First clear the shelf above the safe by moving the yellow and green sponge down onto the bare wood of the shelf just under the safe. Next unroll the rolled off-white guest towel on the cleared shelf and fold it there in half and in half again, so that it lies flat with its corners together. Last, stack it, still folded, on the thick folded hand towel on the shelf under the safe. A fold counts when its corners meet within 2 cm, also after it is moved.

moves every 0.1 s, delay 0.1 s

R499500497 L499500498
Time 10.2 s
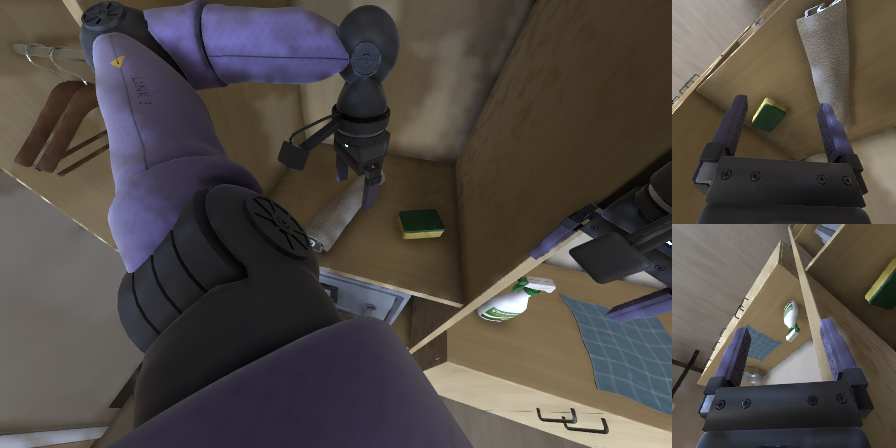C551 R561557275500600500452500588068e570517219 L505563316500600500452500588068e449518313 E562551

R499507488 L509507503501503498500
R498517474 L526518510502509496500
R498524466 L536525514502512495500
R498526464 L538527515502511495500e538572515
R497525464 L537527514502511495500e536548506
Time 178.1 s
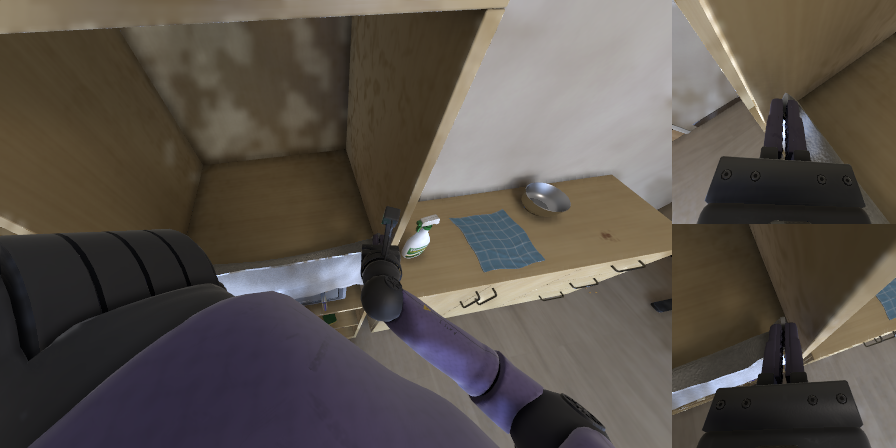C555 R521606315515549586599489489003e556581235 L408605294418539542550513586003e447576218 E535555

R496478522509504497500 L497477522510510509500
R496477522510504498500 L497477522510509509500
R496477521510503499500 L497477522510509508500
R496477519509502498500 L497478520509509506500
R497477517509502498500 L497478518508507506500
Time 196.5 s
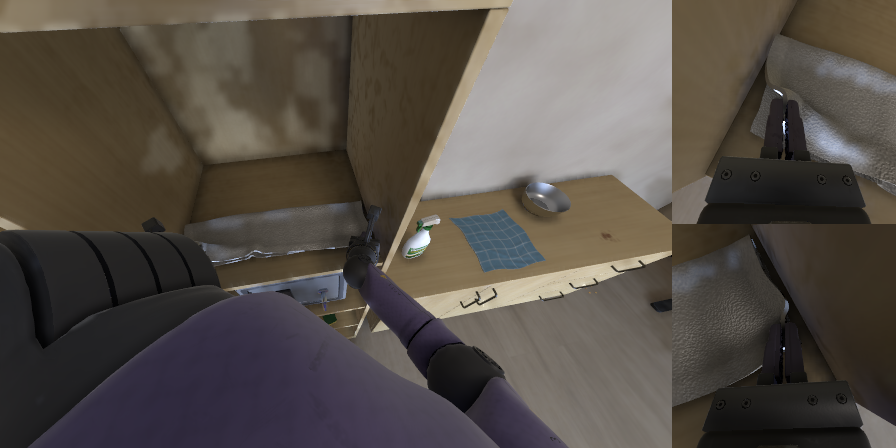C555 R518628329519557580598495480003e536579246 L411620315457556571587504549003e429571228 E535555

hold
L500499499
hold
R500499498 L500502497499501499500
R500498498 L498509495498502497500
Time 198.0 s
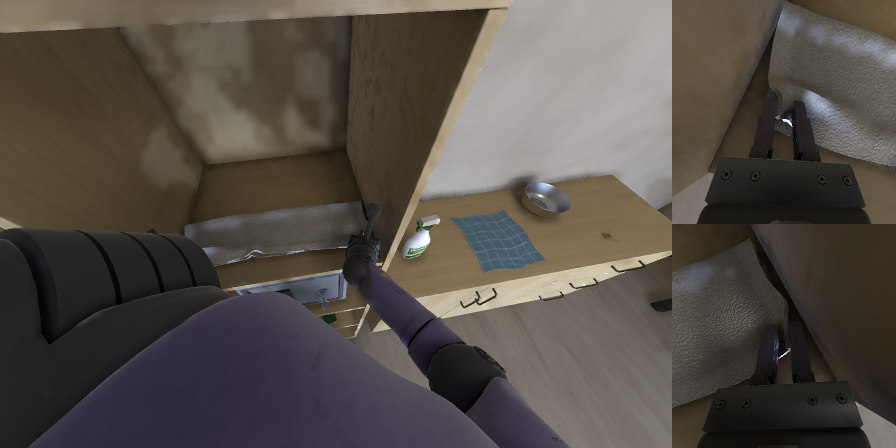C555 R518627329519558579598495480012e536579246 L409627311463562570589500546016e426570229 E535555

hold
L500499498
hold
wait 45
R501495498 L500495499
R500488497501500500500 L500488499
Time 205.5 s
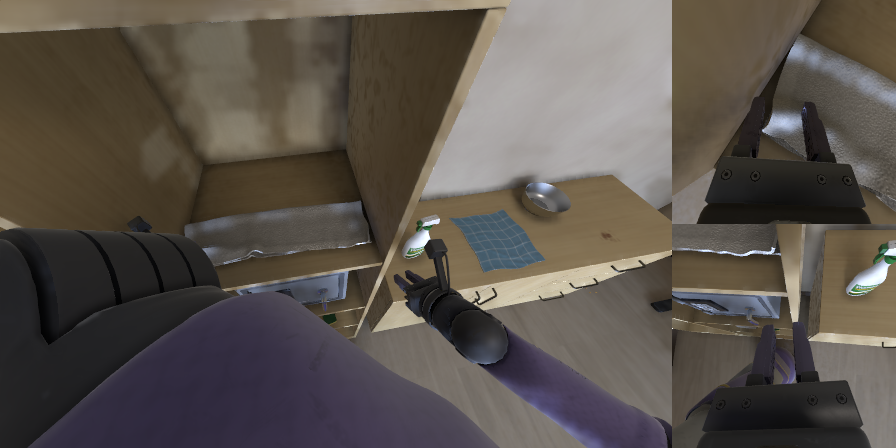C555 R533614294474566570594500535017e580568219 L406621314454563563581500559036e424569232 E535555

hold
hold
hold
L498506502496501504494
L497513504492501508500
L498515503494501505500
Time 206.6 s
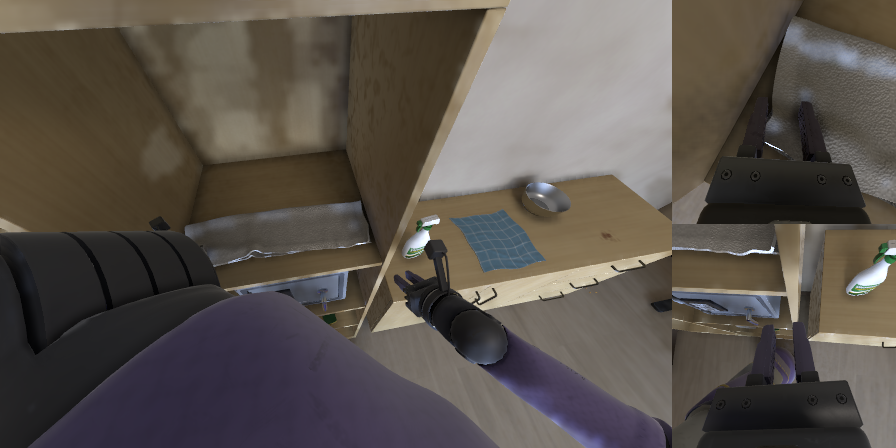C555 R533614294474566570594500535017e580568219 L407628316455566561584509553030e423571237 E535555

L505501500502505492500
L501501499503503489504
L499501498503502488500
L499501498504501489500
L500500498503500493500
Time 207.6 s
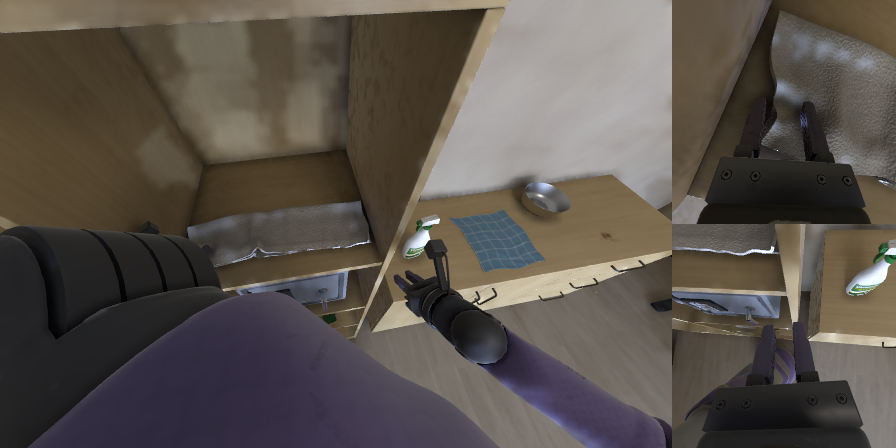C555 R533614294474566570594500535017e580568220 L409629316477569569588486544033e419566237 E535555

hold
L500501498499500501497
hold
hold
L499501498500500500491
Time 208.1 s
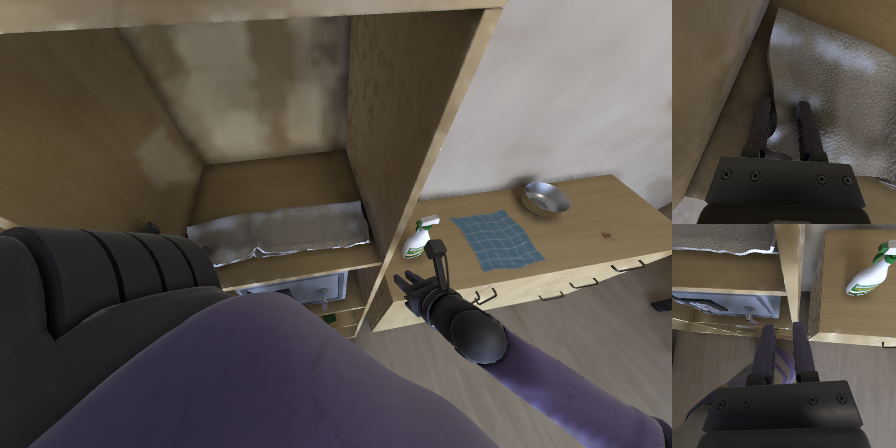C555 R532614294474566570594500535017e580568220 L409630317477569569589486544025e419566237 E535555

L499501498500500500490
L499501497499500500493
hold
hold
L499501498500500500494
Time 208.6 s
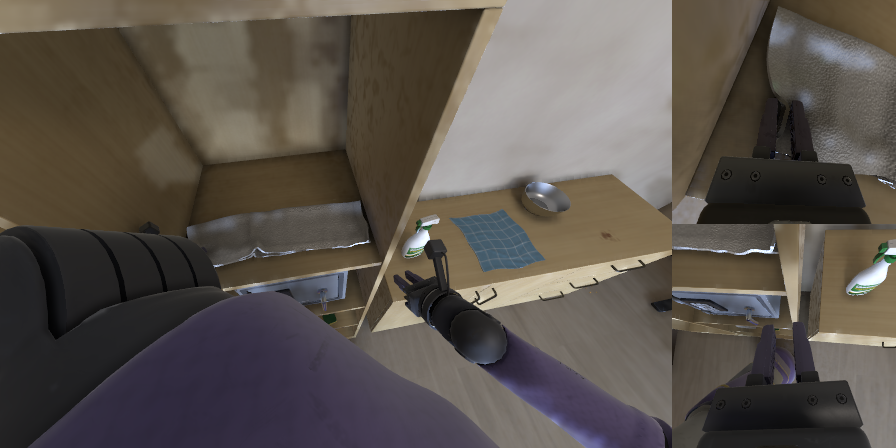C555 R532614294474566570594500535017e580568220 L409629316477569569589486544012e419566237 E535555

L499501498500500500494
hold
hold
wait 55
L499501498
L499500498
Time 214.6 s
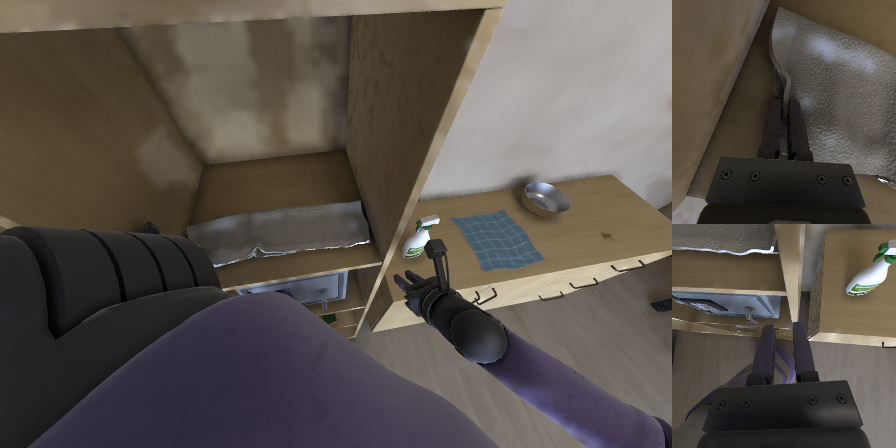C555 R532614294474566570594500535017e580568220 L409629317477568569589485544006e419566237 E535555

hold
L500499498
hold
L500499499499499501490
L500498499
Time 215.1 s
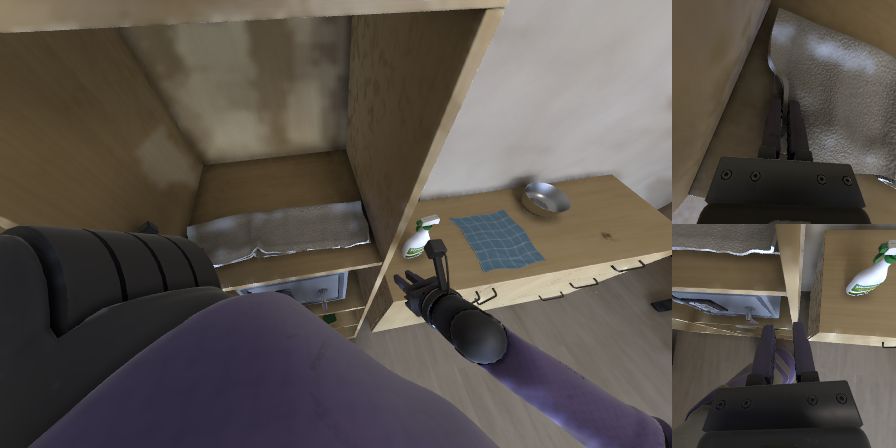C555 R532614294474566570594500535017e580568220 L409629316477569569589485544006e419565237 E535555

L500498498500500500500
hold
hold
hold
hold
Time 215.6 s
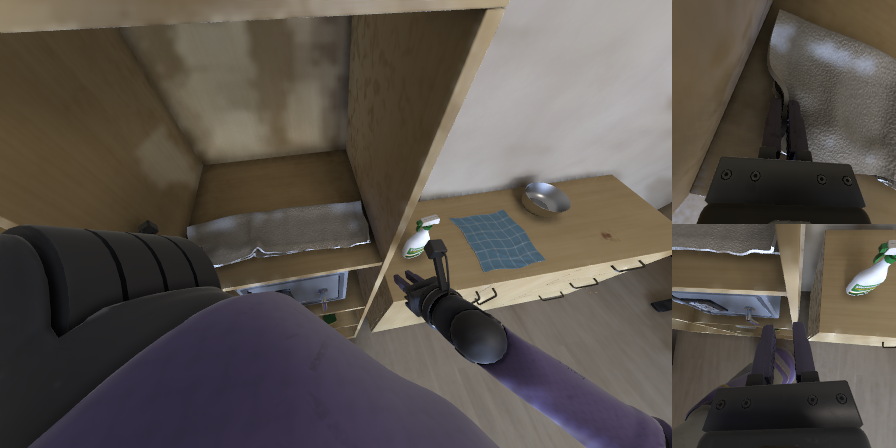C555 R533614294474566570594500535017e580568220 L409629316477569568589486544004e418565237 E535555

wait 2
L502491499500499503500
L504484499501498506500
L505480499501497507500
L506477500502497508500e506504493
L507475500503498509500e508506492
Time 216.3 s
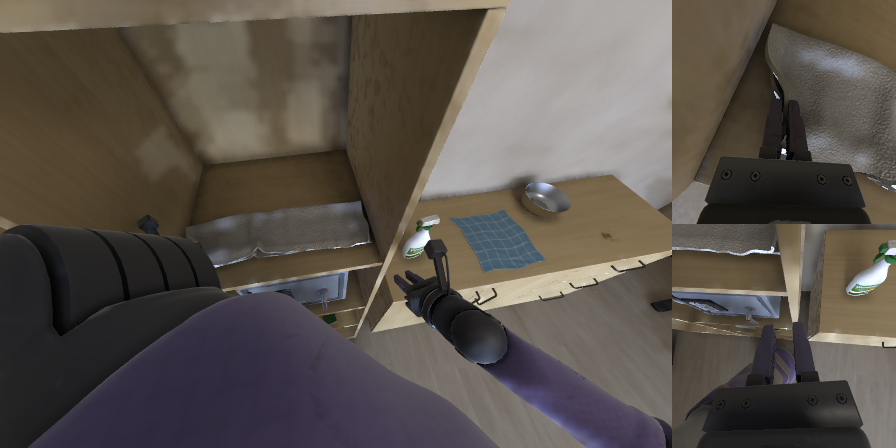C555 R533614294474566570594500535017e580568219 L411623316470567568588492547004e419565235 E535555

L508473501504498510500e508506493
L508472501504498511500e512511493
L507474500504498510500e513512494
L505484500502499506500e507507497
L502494499501500502500
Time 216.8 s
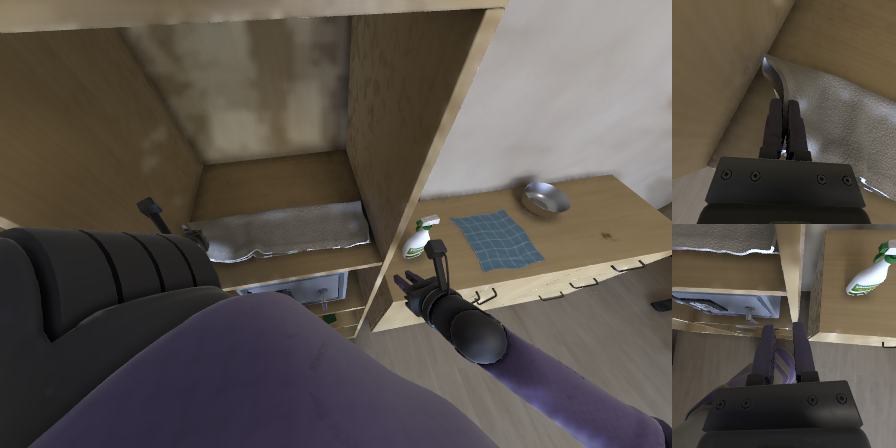C555 R532614294474566570594500535017e580568220 L415608317456556570586505550004e424569230 E535555

hold
hold
hold
hold
L509490501505499506500
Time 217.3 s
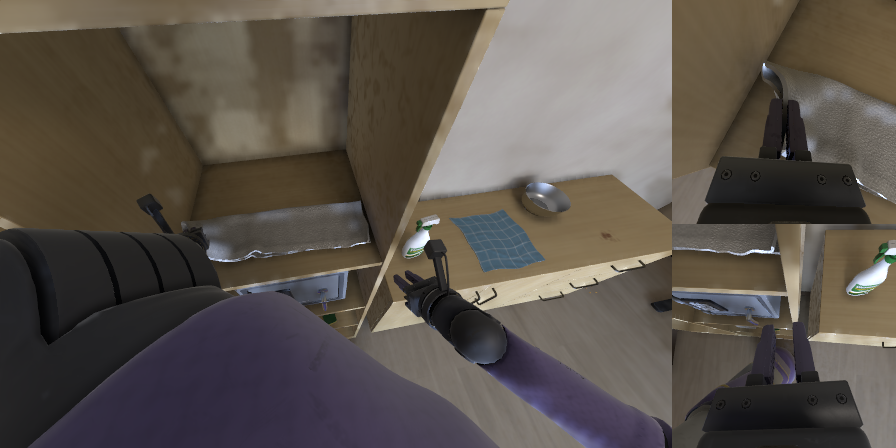C555 R532614294474566570594500535017e580568220 L415607318455554571586506550004e425569230 E535555

L517480504510498512500
L520477505512498513500
L520477505512498513500
L520478505512498513500
L521478505512498512500
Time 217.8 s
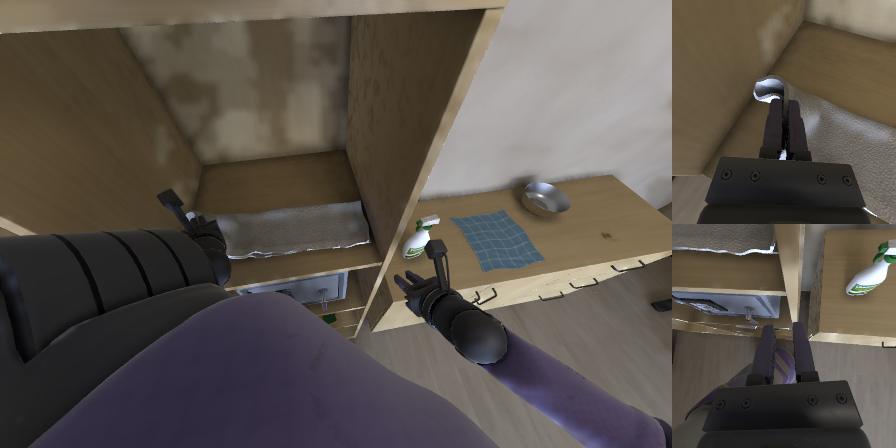C555 R533614294474566570594500535017e580568220 L423598320444533576583514555004e435578230 E535555

L523479505512500511500
L526480505511503509500
L530482506511506506500
L534484506511508503500
L538486507510511501500
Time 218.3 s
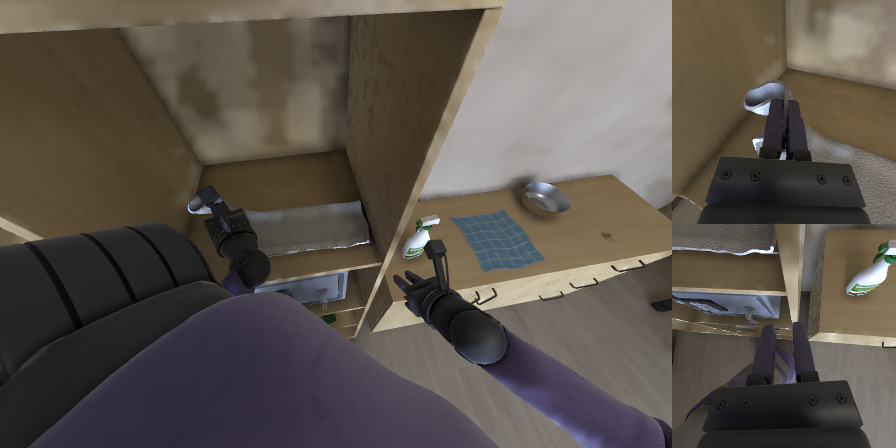C555 R532614294474566570594500535017e580568220 L437587324443505582581516556004e444584233 E535555

L540489507508514499500
L540492507506515497500
L540495506504515496500
L539499505501516496500
L538503504498517496500
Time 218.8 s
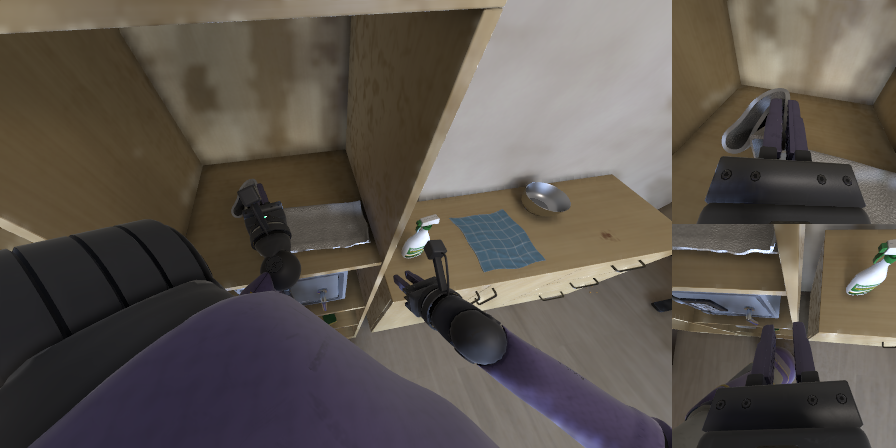C555 R532614294474566570594500535017e580568219 L459582329463494593593507537004e448587236 E535555

L537507503495517496500
L536509503493516495500
L536511502492515496500
L534514501491514497500
L532516501489513498500
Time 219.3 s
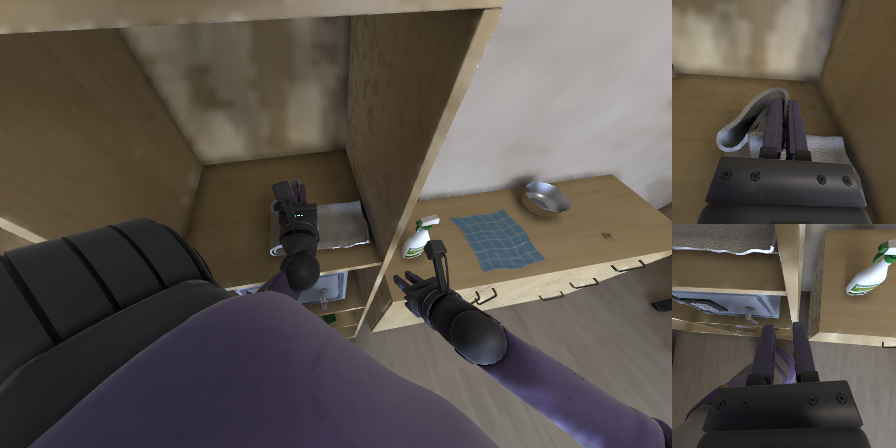C555 R532614294474566570594500535017e580568219 L478585331489503599599502511004e449589240 E535555

L531519500488512500500
L529521500487510502500
L527523499486508502500
L525524498486507502500
L522523499487507503500
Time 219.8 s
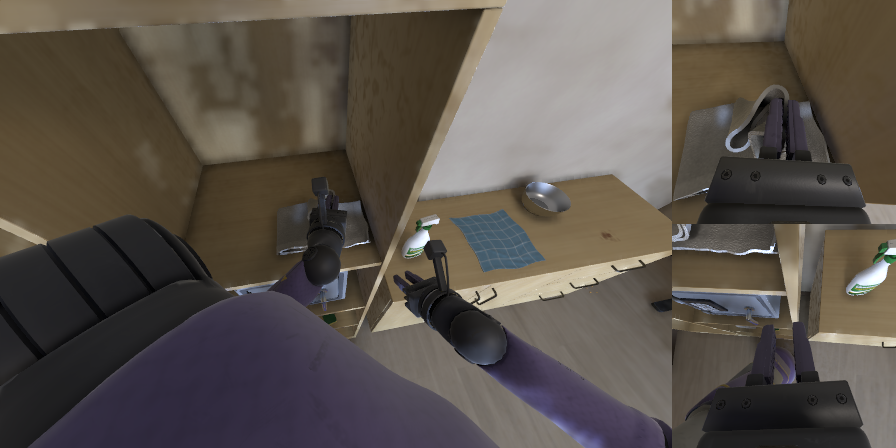C555 R532614294474566570594500535017e580568219 L496595332509524597600501491004e452591248 E535555

L519522499487506503500
L517522499488505502500
L514522499489503501500
L512521499490503501500
L511521499490503501500
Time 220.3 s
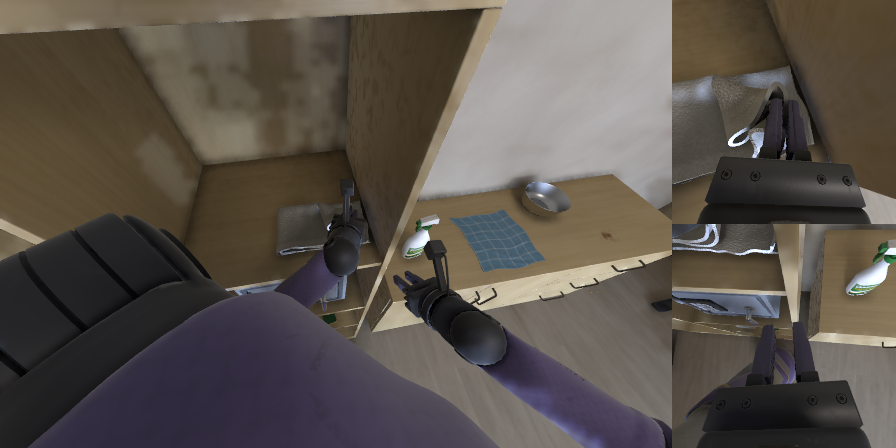C555 R532614294474566570594500535017e579568219 L507608332517547587598502480004e457592255 E535555

L509519499491502501500
L505511499494501500500
hold
L499500498
hold
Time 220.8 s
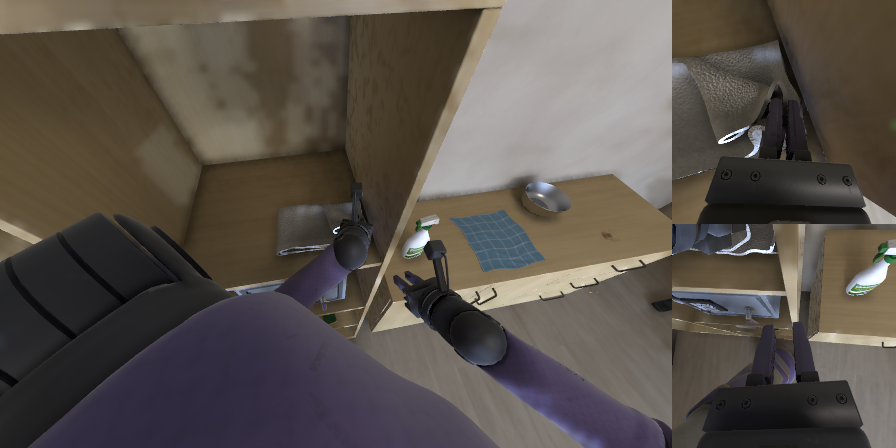C555 R532614293474566570594500535017e579568219 L512617333518559578597500477004e460592259 E535555

hold
hold
hold
L499499500
hold
hold
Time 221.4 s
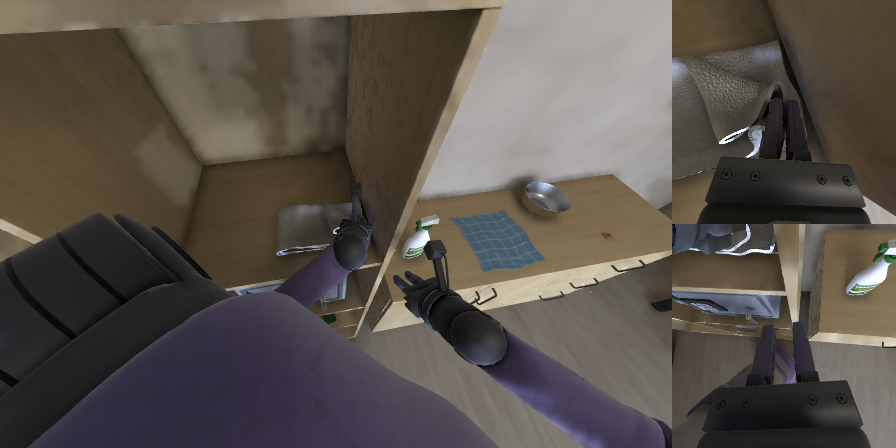C555 R532614293474566570594500535017e579568219 L512617333518559578597500477004e460592259 E535555

hold
L499507499
L500514499
L501515499500500500500
L500514499499499500510
L500510499499499500504
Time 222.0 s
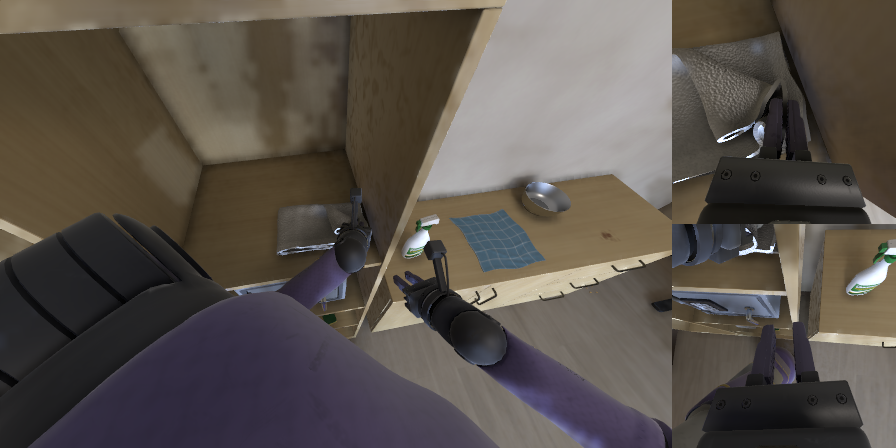C555 R532614293474566570594500535017e579568219 L512621333518559578597500477004e461592259 E535555

L500506499500500500509
L500502499
hold
hold
L499499499500500500508
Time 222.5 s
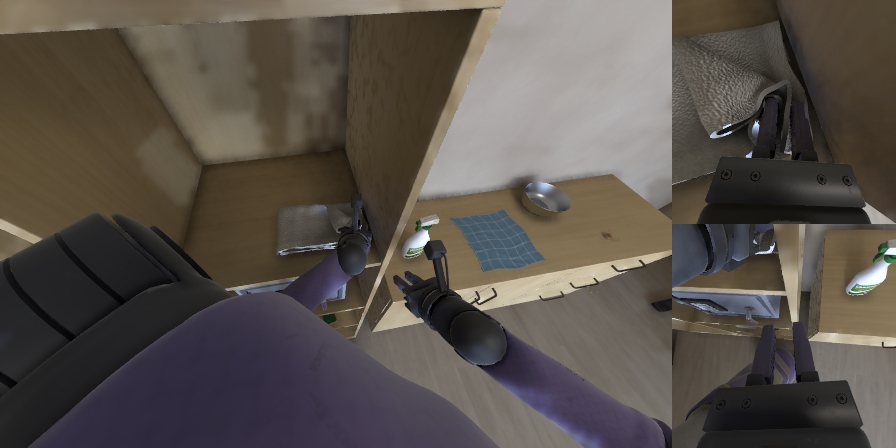C555 R532614293474566570594500535017e579568219 L513625333518560578598500478013e462592259 E535555

hold
L500499499500500500505
L500497499
L499493499
L499488499
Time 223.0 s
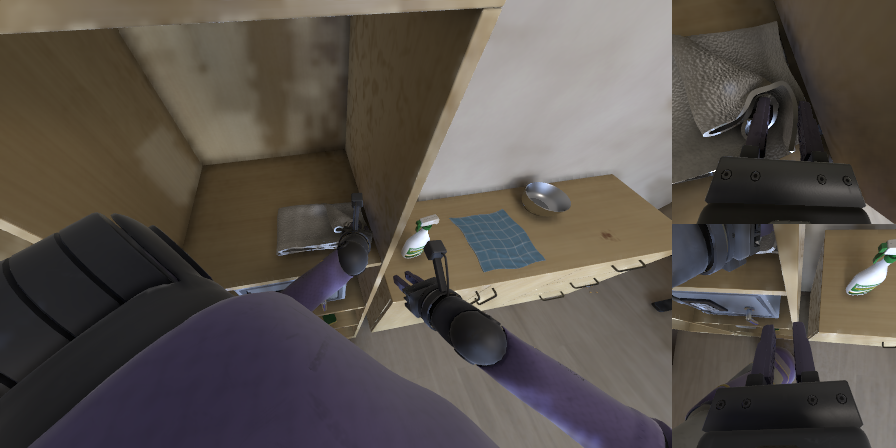C555 R532614293474566570594500535017e579568219 L513625333517560578598500478026e462592259 E535555

L499483499
L496480499500498500500
L494479498500496500500
L492478497500494500500e507501497
L492479497500494500500
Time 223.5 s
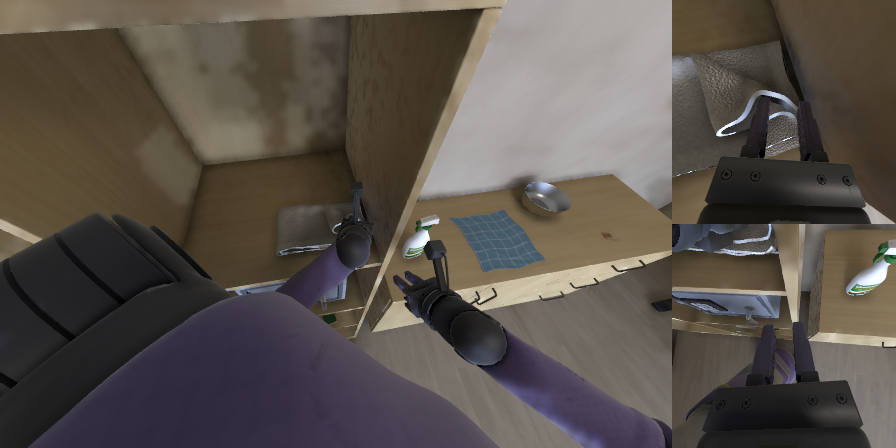C555 R532614293474566570594500535017e579568219 L512617333516560578598500480026e461592259 E535555

L495487498
L498495499
L498499499501499499500
hold
L499500499500500500500
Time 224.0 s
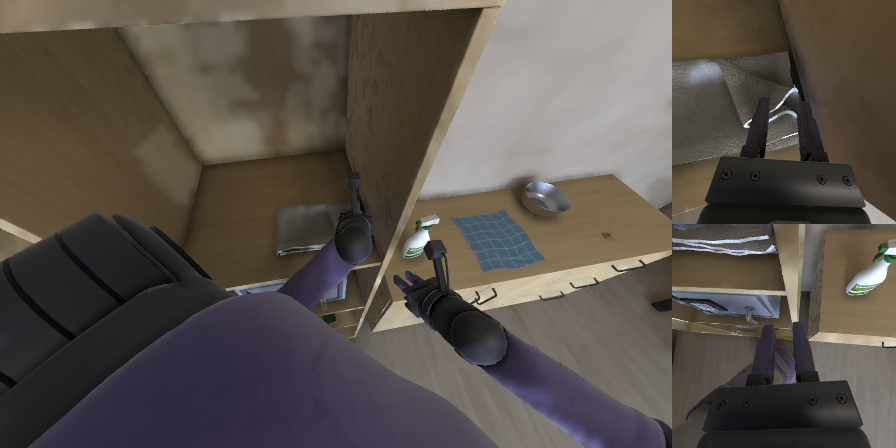C555 R532614294474566570594500535017e579568219 L510610332511560579599500486026e463592258 E535555

hold
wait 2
L492502500498499498503
L484506501496497497504
L480508502496497497500
L480508502496497496500
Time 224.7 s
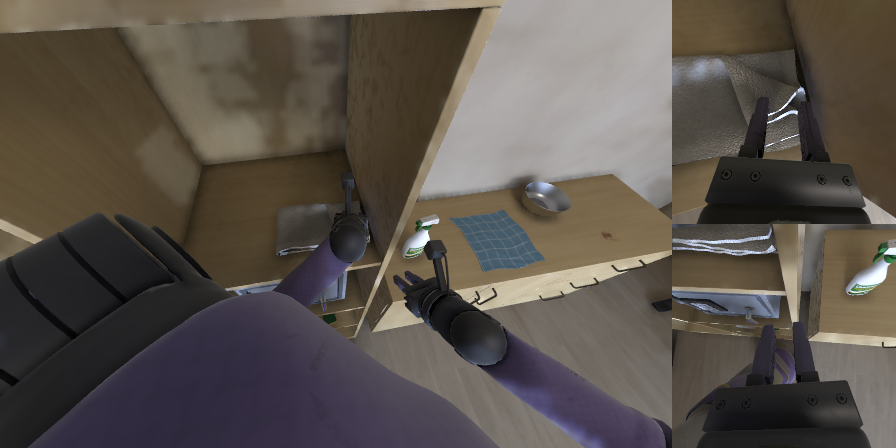C555 R532614293474566570594500535017e579568219 L507611333511561578599498488028e461592258 E535555

L480508502496497496500
L482507501496498497500
L489504500497498498500
L497500499499499499503
L500499499
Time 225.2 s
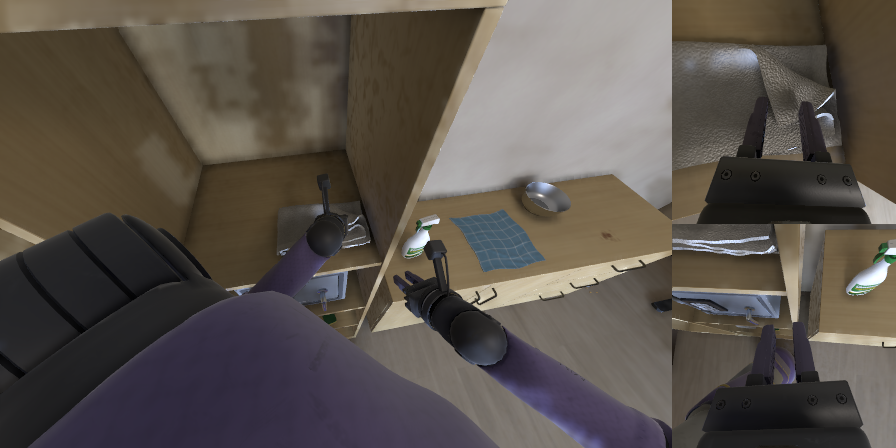C555 R532614293474566570594500535017e580568219 L498615334511567574599491493030e455592257 E535555

hold
hold
hold
hold
L500506498
L501512499501500499500
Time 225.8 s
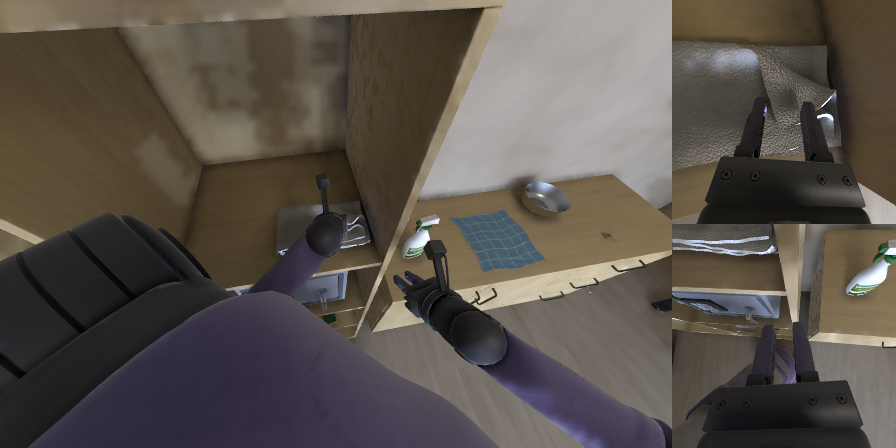C555 R532614294474566570594500535017e579568219 L498615334511567573599490494033e455592258 E535555

L502514499500500498500
L502514499500500498500
L501514499500500498500e505501498
L501513498500500498500
L501507498
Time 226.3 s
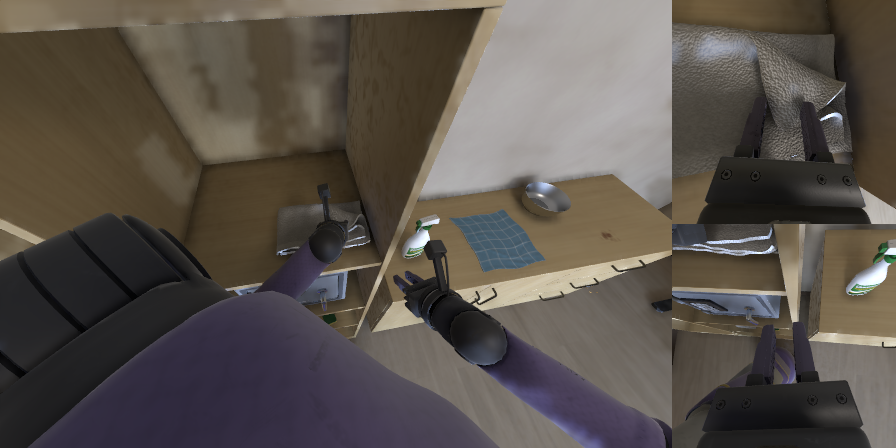C555 R532614294474566570594500535017e579568219 L499623335513566574599487494033e456592256 E535555

hold
hold
L499500499500500500490
L499500499500500500490
L499500499500500500490
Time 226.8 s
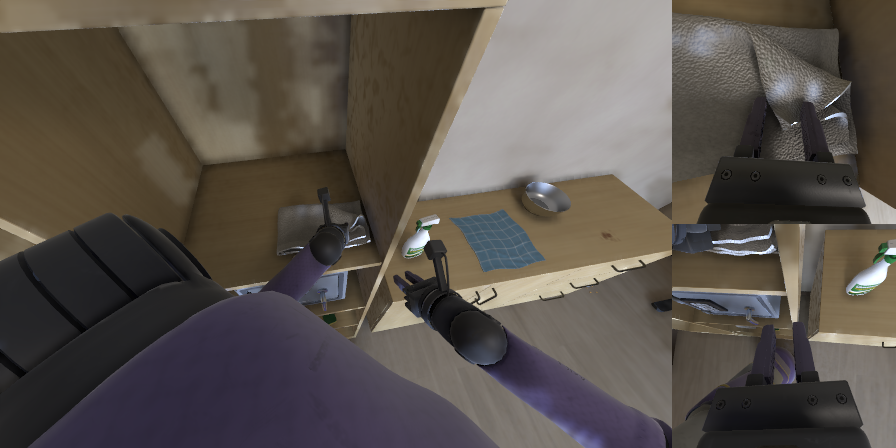C555 R532614294474566570594500535017e580568219 L499625335514566574599486494029e456592256 E535555

L499500499500500500504
hold
hold
L499500499500500500490
L499499499500500500490
L499499498500500500495
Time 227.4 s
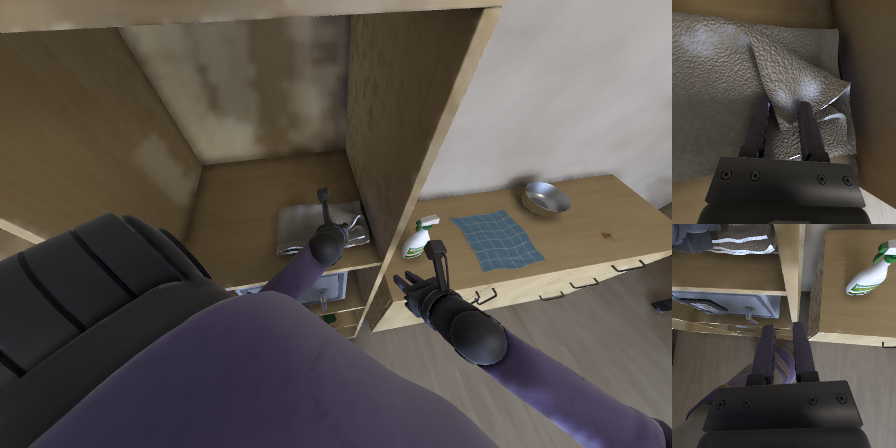C555 R532614294474566570594500535017e580568219 L499625335514566574599486494025e456592256 E535555

L499500498500500501504
L499500499
hold
L499500499500500500490
L499500499500500500490
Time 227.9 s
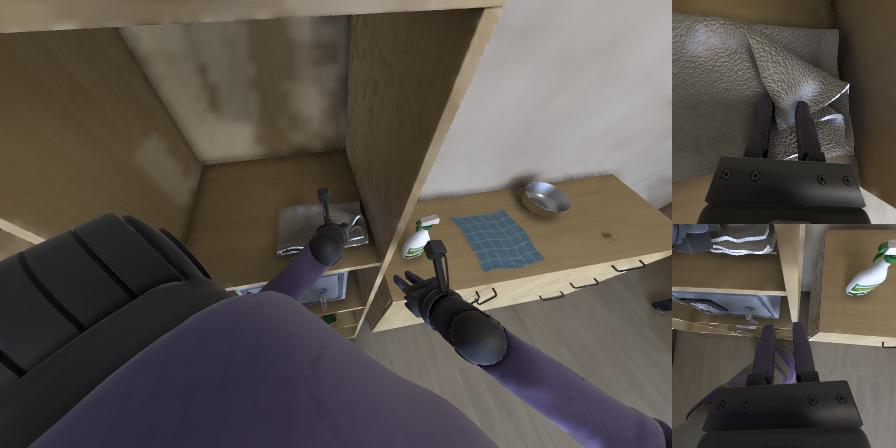C555 R532614294474566570594500535017e580568219 L499625334514566574599487494022e456592256 E535555

L499499499500500500490
L499499499500500500495
L498500499500500500503
L498500499500500500494
L499500499500500500492
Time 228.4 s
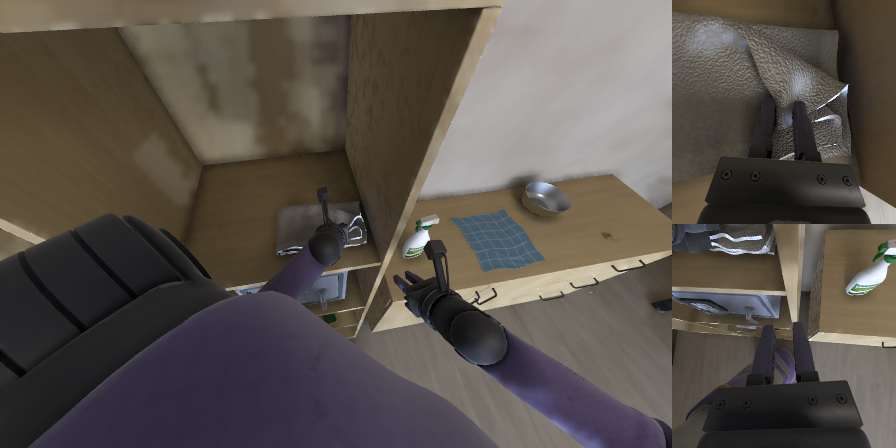C555 R532614294474566570594500535017e579568219 L498625334514566574599486494017e456592256 E535555

L499500499500500500492
hold
L499499499500500500496
hold
L498499499500500500496
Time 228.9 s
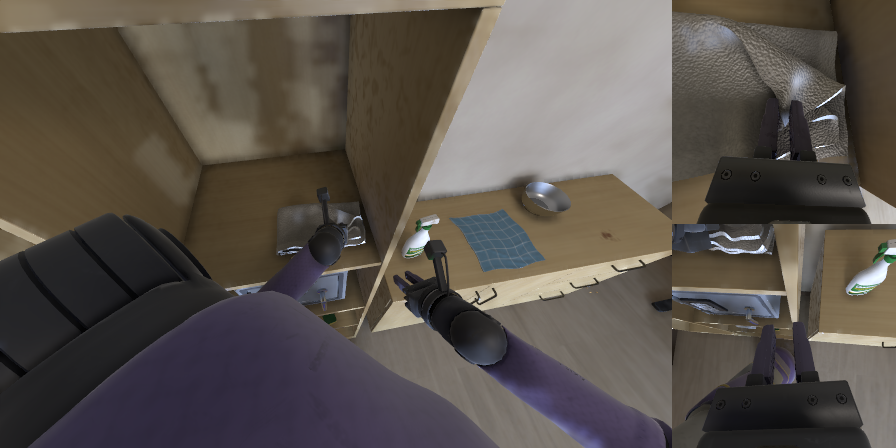C555 R532614294474566570594500535017e579568219 L499625334514566574599486494009e456592256 E535555

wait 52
L499499499
hold
L499499499
hold
L499499499
L499498499
hold
